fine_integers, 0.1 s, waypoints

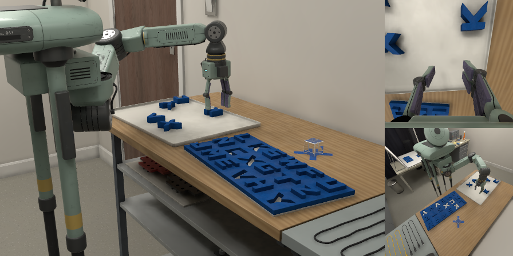R 696 63 80, 0 0 -100, 100 -2 0, 60. Base. Camera -225 -1324 517, 49 82 -30, 86 -52 -2
69606,6324,7981,22348,22014,-9,5958,0,0,0

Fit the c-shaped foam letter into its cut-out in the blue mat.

70885,14996,7965,17874,25802,67,5961,-47,20,4
